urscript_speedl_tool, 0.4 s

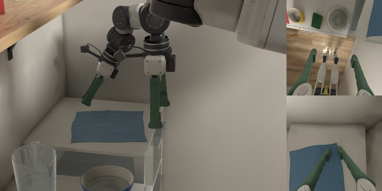R -191 648 1551, -48 88 -2, -3 1 100, 22. L 46 500 1114, 6 100 -1, 18 0 98, 124. Camera 1582, 0 38 93, 100 -1 0

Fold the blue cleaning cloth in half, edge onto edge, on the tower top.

speedl(in_tool([0.048, -0.009, 0.033, 0.01, 0.15, -0.04]), a=5) # right
rq_move(210) # right
speedl(in_tool([0.000, 0.000, 0.000, 0.00, 0.00, 0.00]), a=5) # left
rq_move(0) # left
